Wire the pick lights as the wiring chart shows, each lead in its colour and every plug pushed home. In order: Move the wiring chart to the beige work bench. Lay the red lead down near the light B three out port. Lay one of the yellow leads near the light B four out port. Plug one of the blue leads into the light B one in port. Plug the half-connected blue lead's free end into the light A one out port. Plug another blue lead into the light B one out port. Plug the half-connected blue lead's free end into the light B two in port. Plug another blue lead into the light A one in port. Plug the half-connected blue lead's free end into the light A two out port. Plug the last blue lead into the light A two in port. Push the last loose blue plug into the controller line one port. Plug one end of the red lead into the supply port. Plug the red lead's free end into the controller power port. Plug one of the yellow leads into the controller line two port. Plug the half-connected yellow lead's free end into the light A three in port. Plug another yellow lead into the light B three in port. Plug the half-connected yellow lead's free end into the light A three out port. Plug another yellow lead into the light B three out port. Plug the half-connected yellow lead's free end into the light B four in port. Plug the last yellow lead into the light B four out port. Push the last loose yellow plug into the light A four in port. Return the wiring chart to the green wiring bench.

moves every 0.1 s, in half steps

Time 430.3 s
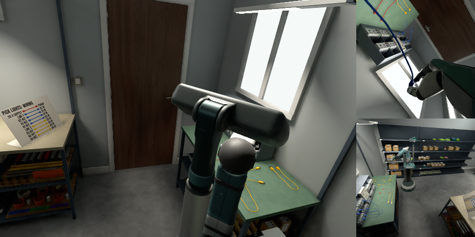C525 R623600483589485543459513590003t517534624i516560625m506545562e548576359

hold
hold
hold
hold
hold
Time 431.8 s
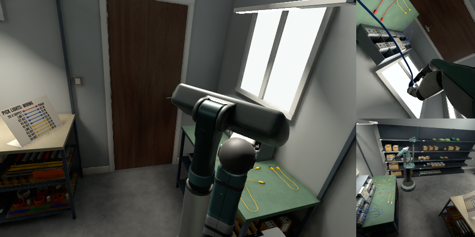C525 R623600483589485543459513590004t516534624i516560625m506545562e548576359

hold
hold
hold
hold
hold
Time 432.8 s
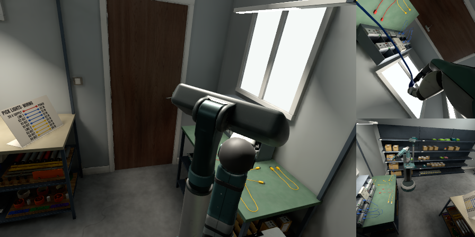C525 R623600483589485543459513590003t515534624i516560625m506545562e548576359

hold
hold
hold
hold
hold
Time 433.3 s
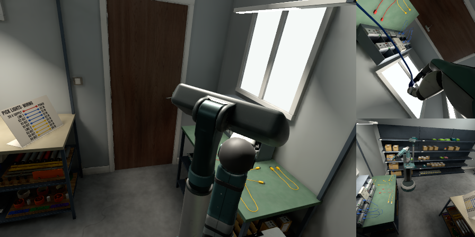C525 R623600483589485543459513590004t516534624i516560625m506545562e548576359

hold
hold
hold
hold
hold
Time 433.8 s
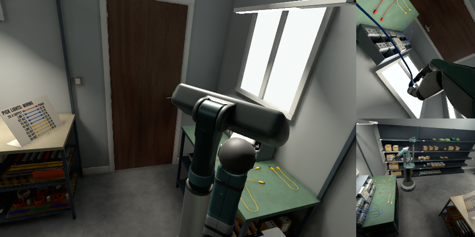C525 R623600483589485543459513590004t516534624i516560625m506545562e548576359

R500498500494500515500
R500496500490500530500
R499492498487502545500t501512497i501489497
R500492500484506555500t501511497i501490497
R501492502484510558500t501513496i502487496
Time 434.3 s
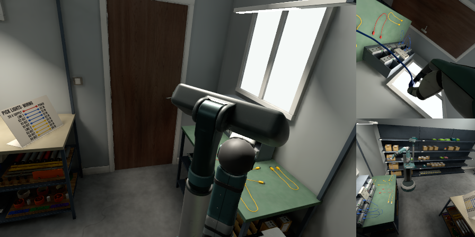C525 R623600482589523539458508591003t516534624i515560626m506545562e547576358

R501492504484514558500t502514495i503484494
R502492503483518556500t502517494i503482493
R504496505482520555500t502515495i503484494
R504498505486518544500t501510497i502490497
R502498503490514530500t501512496i502487496
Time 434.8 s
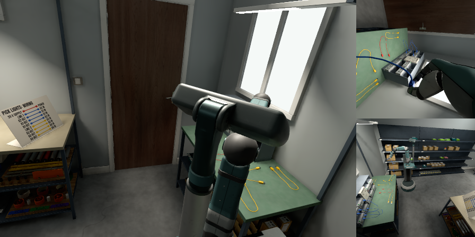C525 R623600483573566520471504596003t516534624i516560626m506545562e553577368

R500498500493508518500t501510497i501489497
R500500500496504508500
R500500500498502504500
hold
hold
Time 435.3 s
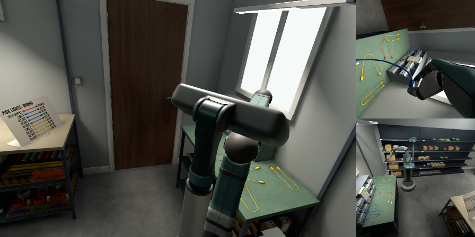C525 R623600483569571515474504596003t516534624i515560626m506545562e555577372

hold
hold
hold
hold
hold
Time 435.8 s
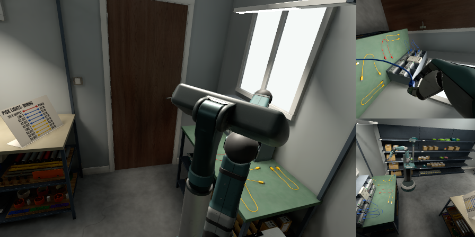C525 R623600483569571516474504596003t516534624i515560626m506545562e555577372

hold
hold
hold
hold
hold
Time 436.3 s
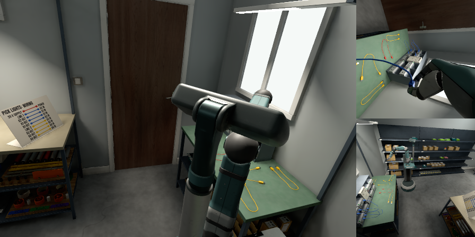C525 R623600483569571516474504596003t516534624i515560626m506545562e555577372

hold
hold
hold
B502500500
B507500500
B515500500
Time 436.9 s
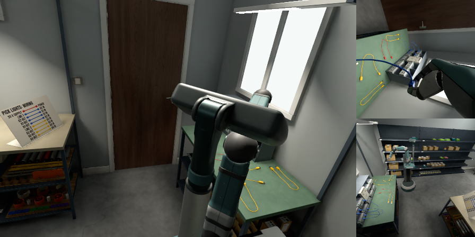C525 R623600484569571516474504596003t516534624i515560626m506545562e554577373

B523500500
B530500499
B537500499
B543500500
Rt500509497i502488496 B549500500
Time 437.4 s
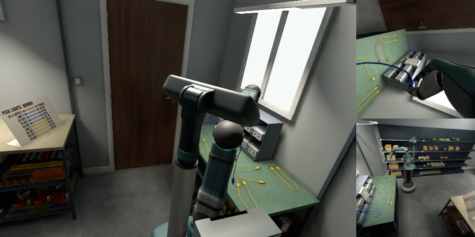C525 R618600500569571516474504596003t516534624i515560626m506545562e549577390

B555500500
B559500499
B563500499
B566500499
B569500500
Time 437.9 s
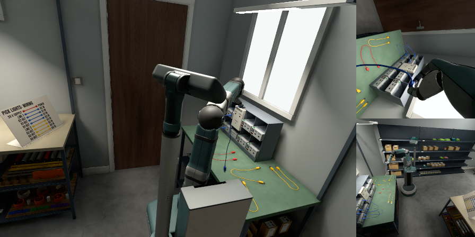C525 R607600535569571515474504596004t515534624i516560626m506545562e540577421

B570500500
B571500500
B572500499
B570500499
B568500500
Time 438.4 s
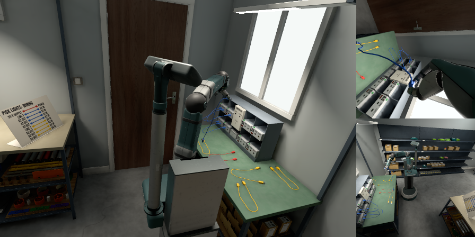C525 R596601573569571515474504597004t515534624i516560626m506545562e529577458

B566500500
B563500499
B559500499
B555500500
B550500500
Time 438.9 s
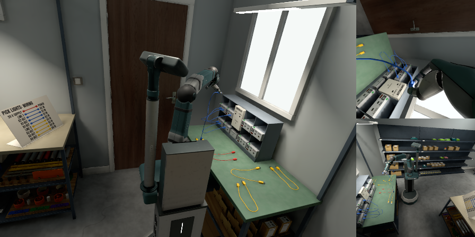C525 R588601601569571515474504597004t515534624i516560626m506545562e519577490

B543500500
B536500500
B530500500
B523500500
B515500500
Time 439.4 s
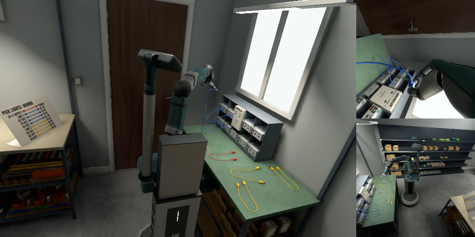C525 R582601620569571515474505597004t515534624i516560626m506545562e513577509

B507500500
hold
hold
hold
hold
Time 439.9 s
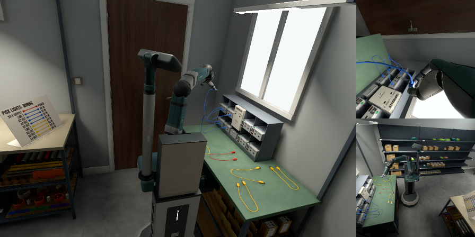C525 R582600621569571515474504597004t515534624i516560626m506545562e513577510

hold
hold
hold
hold
hold
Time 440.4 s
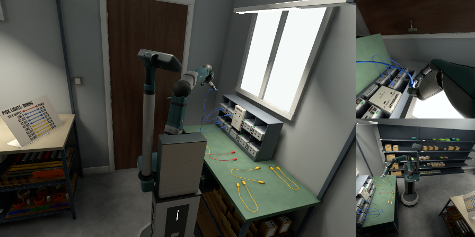C525 R582600621569571515474504597004t515534624i516560626m506545562e513577510

hold
hold
hold
hold
hold
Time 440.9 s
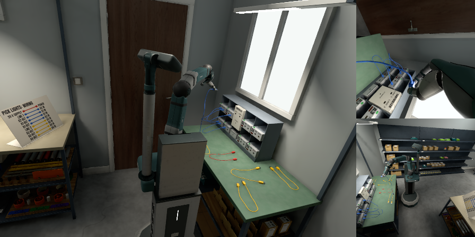C525 R582600621569571515474504597004t515534624i516560626m506545562e513577510

hold
hold
R533502512507498487500
R568502525513496472500
R591504535514496463500t502512497
